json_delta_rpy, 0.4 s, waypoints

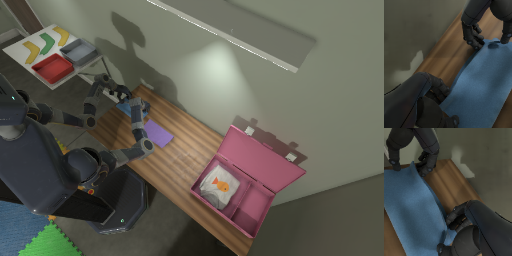R 554 82 30, -16 0 -99, 88 45 -14, 34, tips 15 22 124, 21 71 125, 4 71 125, -12 71 121, -28 73 109. L 560 253 30, -17 0 -99, -88 45 15, 33, tips 15 -22 124, 21 -71 126, 4 -71 125, -12 -71 121, -27 -74 109. Base. Camera 118 -602 1161, 43 25 -87, 59 -81 6

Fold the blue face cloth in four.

{"right": {"position": {"x": 27.1, "y": -2.9, "z": 17.9}, "rotation": {"roll": -0.1, "pitch": -5.6, "yaw": 2.2}, "thumb": {"thumb_x": -0.1, "thumb_y": -0.4, "thumb_z": -0.2}, "index": {"index_x": 0.0, "index_y": 0.1, "index_z": 0.0}, "middle": {"middle_x": 0.0, "middle_y": 0.7, "middle_z": -0.1}, "ring": {"ring_x": -0.3, "ring_y": -0.7, "ring_z": 0.6}, "little": {"little_x": 0.1, "little_y": -0.4, "little_z": 0.0}}, "left": {"position": {"x": 26.8, "y": 1.2, "z": 18.2}, "rotation": {"roll": -0.1, "pitch": -5.6, "yaw": -2.0}, "thumb": {"thumb_x": -0.1, "thumb_y": 0.2, "thumb_z": -0.1}, "index": {"index_x": 0.0, "index_y": 0.1, "index_z": 0.0}, "middle": {"middle_x": 0.0, "middle_y": 0.1, "middle_z": 0.0}, "ring": {"ring_x": -0.2, "ring_y": 0.8, "ring_z": 0.7}, "little": {"little_x": -0.6, "little_y": 0.1, "little_z": 0.6}}, "base": {"forward": -0.1, "left": 0.1, "turn_left": 0.0}}
